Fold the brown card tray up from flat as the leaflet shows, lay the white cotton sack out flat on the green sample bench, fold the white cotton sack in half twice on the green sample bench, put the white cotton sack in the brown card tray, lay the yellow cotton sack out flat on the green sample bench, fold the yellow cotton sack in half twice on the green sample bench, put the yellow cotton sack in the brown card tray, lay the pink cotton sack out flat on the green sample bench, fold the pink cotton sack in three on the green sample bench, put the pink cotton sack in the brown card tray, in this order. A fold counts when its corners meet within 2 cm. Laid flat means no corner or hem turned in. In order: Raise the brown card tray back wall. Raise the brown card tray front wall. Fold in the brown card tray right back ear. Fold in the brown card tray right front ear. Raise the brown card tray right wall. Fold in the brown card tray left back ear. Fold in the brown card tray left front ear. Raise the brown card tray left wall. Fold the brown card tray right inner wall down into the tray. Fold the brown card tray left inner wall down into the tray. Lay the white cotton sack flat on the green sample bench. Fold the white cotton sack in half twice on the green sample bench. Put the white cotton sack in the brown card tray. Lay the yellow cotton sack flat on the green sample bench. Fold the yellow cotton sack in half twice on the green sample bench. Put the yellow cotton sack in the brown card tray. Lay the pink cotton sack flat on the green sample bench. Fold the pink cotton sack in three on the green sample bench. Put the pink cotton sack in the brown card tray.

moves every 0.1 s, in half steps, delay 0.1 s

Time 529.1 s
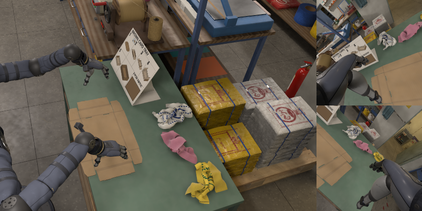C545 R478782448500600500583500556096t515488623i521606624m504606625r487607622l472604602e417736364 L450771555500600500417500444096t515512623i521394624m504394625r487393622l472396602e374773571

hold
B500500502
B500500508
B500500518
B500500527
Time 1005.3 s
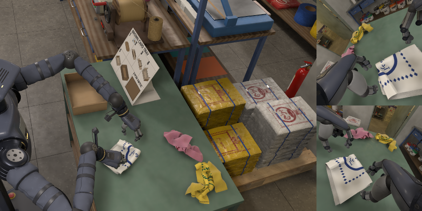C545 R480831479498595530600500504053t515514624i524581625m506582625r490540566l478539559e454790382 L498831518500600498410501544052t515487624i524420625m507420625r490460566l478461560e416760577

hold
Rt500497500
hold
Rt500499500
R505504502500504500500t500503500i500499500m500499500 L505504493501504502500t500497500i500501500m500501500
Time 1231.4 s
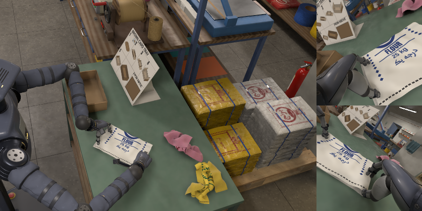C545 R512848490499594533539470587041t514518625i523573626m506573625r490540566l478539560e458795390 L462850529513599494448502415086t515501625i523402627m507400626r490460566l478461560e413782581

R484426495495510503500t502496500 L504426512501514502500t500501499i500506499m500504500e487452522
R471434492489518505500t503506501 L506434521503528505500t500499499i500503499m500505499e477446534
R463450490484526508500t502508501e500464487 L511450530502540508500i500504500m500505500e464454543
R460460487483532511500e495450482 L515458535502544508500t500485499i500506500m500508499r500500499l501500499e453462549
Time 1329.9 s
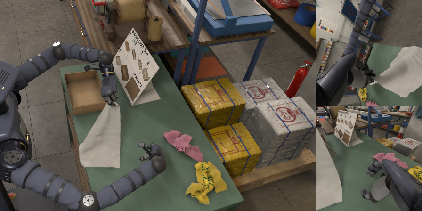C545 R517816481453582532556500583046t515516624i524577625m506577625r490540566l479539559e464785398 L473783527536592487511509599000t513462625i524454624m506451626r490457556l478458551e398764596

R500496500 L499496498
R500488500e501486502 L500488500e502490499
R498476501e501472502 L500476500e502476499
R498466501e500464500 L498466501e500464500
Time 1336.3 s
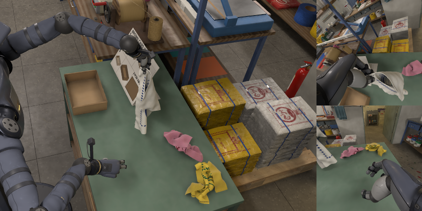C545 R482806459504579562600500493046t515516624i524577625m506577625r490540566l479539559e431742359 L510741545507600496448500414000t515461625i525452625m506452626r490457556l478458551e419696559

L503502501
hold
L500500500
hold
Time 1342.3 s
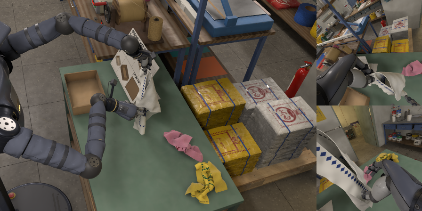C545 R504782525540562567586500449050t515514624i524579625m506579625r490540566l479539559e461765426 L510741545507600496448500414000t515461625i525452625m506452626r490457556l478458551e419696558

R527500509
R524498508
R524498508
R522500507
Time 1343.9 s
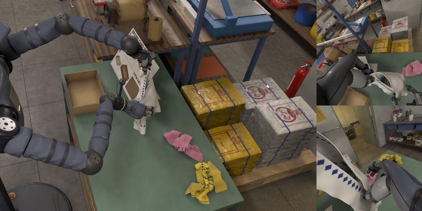C545 R513782527540562567586500449050t515515624i524579625m506579625r490540566l479539559e462764429 L510741545507600496448500414000t515461625i525452625m506452626r490457556l478458551e419696558

Ri500496500m500496500
Rt500504500i500496500m500496500
Rm500496500
Rt500503500i500496500m500496500
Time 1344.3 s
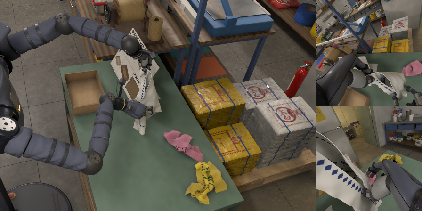C545 R513782527540562567586500449037t515521624i523573625m506573625r490540566l479539559e462764429 L510741545507600496448500414000t515461625i525452625m506452626r490457556l478458551e419696558

Rt500503500i500497500m500496500
Rt500503500i500496500m500496500
Rt500503500i500497500m500496500
Rt500503500i500497500m500496500
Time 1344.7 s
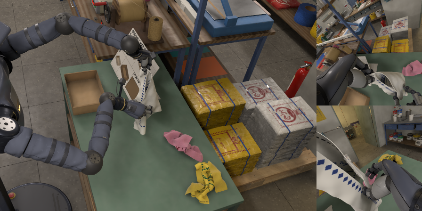C545 R513782527540562567586500449029t515525624i523569625m506568625r490540566l479539559e462764429 L510741545507600496448500414000t515461625i525452625m506452626r490457556l478458551e419696558

Rt500504500i500497500m500496500
Ri500497500m500496500
Rt500504500i500497500m500496500
Rt500504500i500497500m500496500
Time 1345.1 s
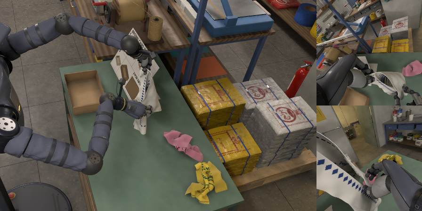C545 R513782527540562567586500449022t515528624i523565625m506564625r490540566l479539559e462764429 L510741545507600496448500414000t515461625i525452625m506452626r490457556l478458551e419696558

Rt500504500i500497500m500496500
Rt500504500i500496500m500496500
Rt500504500m500496500
Rt500504500i500496500m500496500
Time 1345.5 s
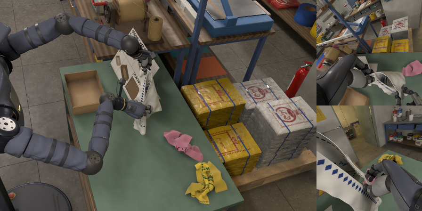C545 R513782527540562567586500449011t515533624i523561625m506558625r490540566l479539559e462764429 L510741545507600496448500414000t515461625i525452625m506452626r490457556l478458551e419696558

R497500499t500504500i500496500m500496500
R497498499t500504500i500496500m500496500
R498498496t500504500i500496500m500496500
R498498496t500504500i500496500m500496500
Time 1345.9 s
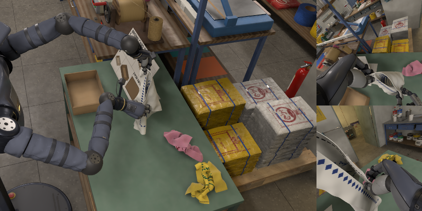C545 R513782527540562567586500449002t515538624i523556625m506553625r490540566l479539559e462764429 L510741545507600496448500414000t515461625i525452625m506452626r490457556l478458551e419696558

Rt500504500i500496500m500496500
R497500499t499505500i500495500m500495500
R496500497t499506500i500495500
R496498497t499507499i500494499m500495499
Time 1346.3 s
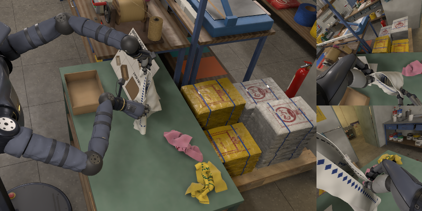C545 R512782527540562567586500449000t515539626i524553626m506551627r490540566l479539559e462764429 L510741545507600496448500414000t515461625i525452625m506452626r490457556l478458551e419696558

R498498496t500510497i499495498m500494497
Rt501519493i497491496m499489494r500500497l500500498
R499498498t502527489i496487495m498486492l501500497
R497498499t502528488m498486492r500500497
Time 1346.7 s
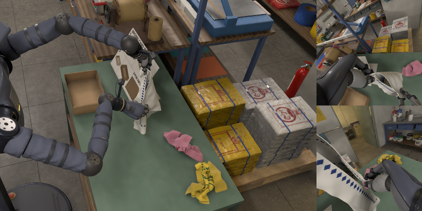C545 R512782526540562567586500449000t516540626i524551626m507550627r490540564l478539558e462764428 L510741545507600496448500414000t515461625i525452625m506452626r490457556l478458551e419696558

Rr500500497l501501497
Rr500500497
Ri495489495r500500497l500500498
Rm499488493r500500497l500500498
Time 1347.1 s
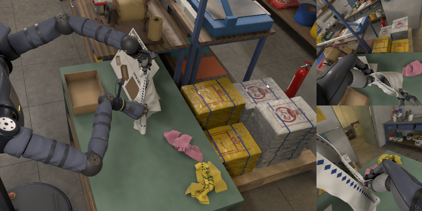C545 R512782526540562567586500449000t516540626i525549625m506548626r490540561l479540555e462764428 L510741545507600496448500414000t515461625i525452625m506452626r490457556l478458551e419696558

Rl500500498
R499498498498498501500r500501498l500501498 L498500501
R498492492494492501500r500501498 L494500501500506500500
R496482484490484503500l500501499e511474472 L487502502500512500500
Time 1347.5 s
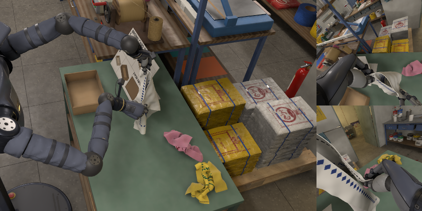C545 R511782526539563567587500450000t515541625i525550626m506548626r490541558l479540552e462764428 L510741545507600496448500415000t515461625i525452625m506452626r490457556l478458551e419696558

R492474475482476505500r500501499l500501499e515460459 L480504501499516498500
R489466470476470506500 L474504502497520499500
R488464468475466508500r499501499 L472504503497524499500
R490464467475464508500r499501499 L474504502499524498500
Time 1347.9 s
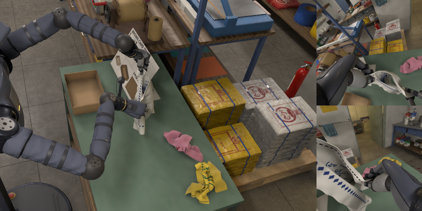C545 R509776520524573564594497467000t515541625i525550626m506548626r490542557l478541551e464757420 L506742546507600494437500422000t515461625i525452625m506452626r490457556l478458551e415695566

R491466469475464508500 L474506502500522500500
R491466469476466506500r500501499 L474506502498522501500e472494537
R491466469475466504500 L471508501498524501500
R490466471474466502500 L469512500500526500500
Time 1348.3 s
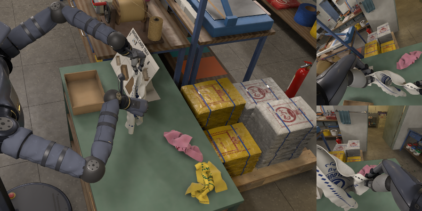C545 R506769513505585553600498493000t515542625i525551626m506548626r490543556l478542551e466747411 L500744546507599492424500435000t515461625i525452625m506452626r490457556l478458551e409694575

R490464476472468498500e505452484 L466518499499528498500
R489466479473468496500t502526489 L466522499498528501500
R489466479472466494500 L464524500498528501500
R490468476472466494500 L465524498500528500500
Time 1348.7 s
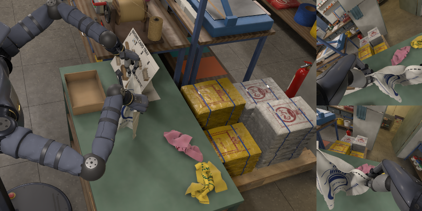C545 R504762507496594534598498519000t515543625i525551626m506549626r490543556l478542551e467737407 L493748546505599491412500452000t515461625i525452625m506452626r490457556l478458551e403696584

R490468476472468494500 L464522496500528500500
R489468479474470493500 L467520497498528501500
R492474484479474495500 L474516498498522501500
R495482489485482497500 L481512498500516500500e485504514
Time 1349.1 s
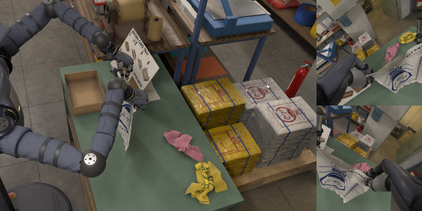C545 R502755501495599514591499541000t515543625i526551626m506549626r490543556l478542551e467730407 L485753545503599490404500471000t514461625i525452625m506452626r490457556l478458551e397699592

R497492495493490499500 L490506498
hold
hold
hold
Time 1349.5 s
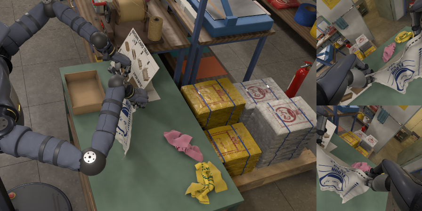C545 R501754500495599509588500547000t515543625i526551626m506549626r490543556l478542551e467728407 L484754545503599490403500476000t514461625i525452625m506452626r490457556l478458551e395700594

hold
hold
R482496491496502500500 L482498496502500504500
R463494481489502501500 L461494489506500508500
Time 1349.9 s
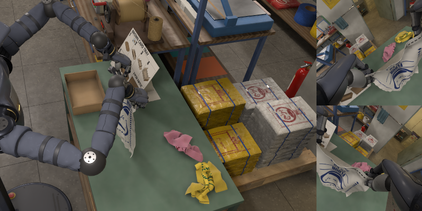C545 R501754500495599509588501547000t515543625i526551626m506549626r490543556l478542551e467728407 L483754545502599490403500476000t514461625i525453625m506452626r490457556l478458551e395700594

R443490471486502503500 L436490481509498513500
R425488464482502505500 L420488476511496517500e484466495
R417486461481502507500e497472490 L415486474511496517500e481464494
R417488461484502508500 L414486472505498515500e480470497
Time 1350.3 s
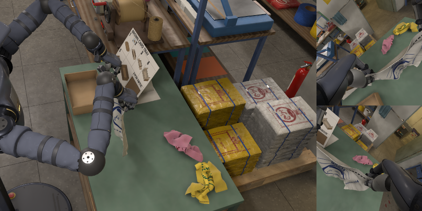C545 R487752493493600498589508545000t515544625i526551626m506549626r490543556l478542551e467725405 L469752541493600497404492474000t514461625i525452625m506452626r490457556l478458551e392695594

R418486463489502510500 L416488471501500515500e479478502
R418486468493500513500 L417488470497500515500e478482505
R418486468494500514500 L417486468496500513500e476484506
R417486466494500514500e493474486 L416486467496500513500e478484505
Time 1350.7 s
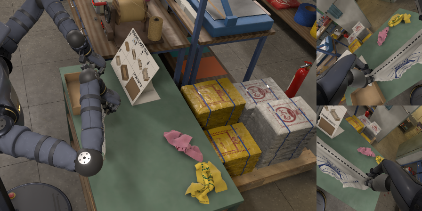C545 R469749485485598491588517543000t515544625i526552626m506549626r490543556l478542551e466721402 L450749535483598497405483473000t514461625i525452625m506452626r490457556l478458551e387690595

R416484467493500513500e489462483 L417486468494500514500e477482503
R416482467494500514500e486454482 L417484468494500514500
R418476468494500514500e485450483 L417476468494500514500
R421470468494500514500 L420470471495500516500
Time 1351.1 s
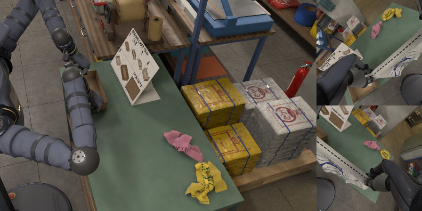C545 R453746478477597487587526543000t516544625i526552626m506549627r490543556l478542551e463714398 L434746529475597494407474474000t514461625i525452625m506452626r490457556l478458551e382686595

R424466469495500516500e484456490 L424466469495500516500
R427464472495500516500e480450488 L426464470494500514500
R439468477496500513500e484460495 L441470476495500512500
R455478482496500509500 L456478484497500511500
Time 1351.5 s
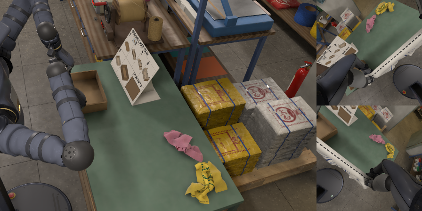C545 R434739471467593484583537541000t516544625i526552626m506549627r490543556l478542551e460704395 L415738522465593490410463475000t514461625i525452625m506452626r490457556l478458551e377682595

R478488491496500506500 L478488491
hold
hold
hold
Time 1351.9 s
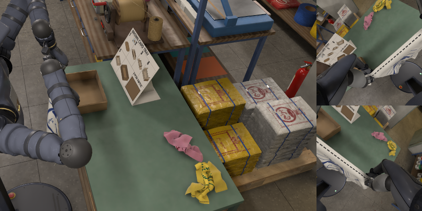C545 R430736469464591482582540540000t516544625i526552626m506549627r490543556l478542551e459701395 L410736520461592489412460475000t514461625i525452625m506452626r490457556l478458551e375680594

hold
R497502499 L497502499
R498508501e500510500 L498508501e500510500
R500520500e500522500 L500520500e498522501
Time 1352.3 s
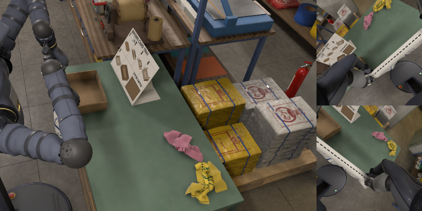C545 R430737469464591482582541540000t516544625i526552626m506549627r490543556l478542551e459701396 L410737520461591489412460475000t514461625i525452625m506452626r490457556l478458551e376680594

R500532500e499532498 L501532502e498534501
R500540500e499540498 L500540500e501542502
R500550500e502548499 L500550500e503546501
R500554500e502550499 L500554500e503546501
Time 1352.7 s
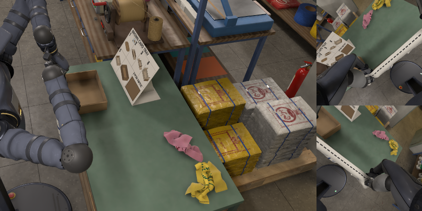C545 R430745469464591482582541540000t516544625i526552626m506549627r490543556l478542551e459707396 L410745520461591489412460475000t514461625i525452625m506452626r490457556l478458551e376687594

R500548500e501546497 L500548500e501544502
R500542500e499542498 L500542500e500544500
R500544500e499544498 L500544500e501544502
R500542500e500544500 L497542499e500542500
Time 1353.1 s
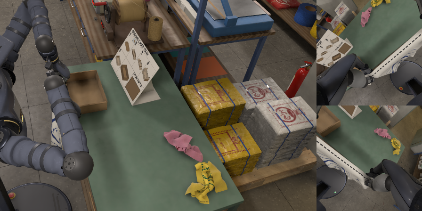C545 R430755469464591482582541540000t516544625i526552626m506549627r490543556l478542551e459717395 L411755520461591489412460475000t514461625i525452625m506452626r490457556l478458551e376697594

R500540500e500542500 L498540501e498542501
R500540500e500542500 L500540500e498542501
R500542500e500544500 L500542500e500542500
R500542500e500542500 L500542500e500542500
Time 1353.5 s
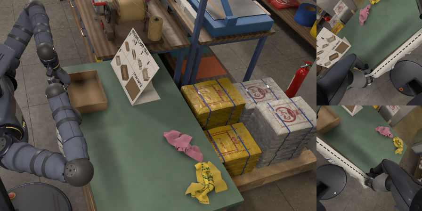C545 R430765469464591482582541540000t516544625i526552626m506549627r490543556l478542551e459727395 L411765520461591489412460475000t514461625i525452625m506452626r490457556l478458551e376706594

R499542498e499542498 L500542500e501542502
R499540498e499542498 L500540500e500542500
R500542500e500544500 L500542500e498542501
R500542500e500542500 L498542501e498544501
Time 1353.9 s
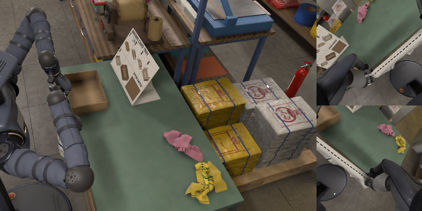C545 R430774469464591482582541540000t516544625i526552626m506549627r490543556l478542551e459736395 L411774520461591489412460475000t514461625i525452625m506452626r490457556l478458551e376715594

R500542500e500542500 L498542501e500544500
R500536500e500540500 L500538500e498542501
R500528500e498536501 L500528500e496538500
R500516500e498522501 L500516500e496524500
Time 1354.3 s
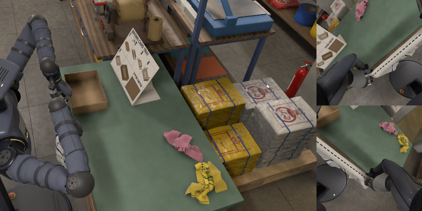C545 R430782469464591482582541540000t516544625i526552626m506549627r490543556l478542551e459745395 L411783520461591489412459475000t514461625i525452625m506452626r490457556l478458551e376725594

hold
hold
hold
hold
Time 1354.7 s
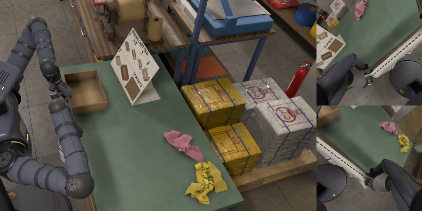C545 R430784469464591482582541540000t516544625i526552626m506549627r490543556l478542551e459748396 L411784520461591489412460475000t514461625i525452625m506452626r490457556l478458551e375728594

R500502500
hold
hold
hold
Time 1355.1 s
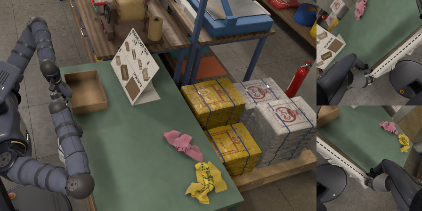C545 R430784469464591482582541540000t516544625i526552626m506549627r490543556l478542551e459748396 L411784520461591489412460475000t514461625i525452625m506452626r490457556l478458551e375728594

hold
hold
hold
hold
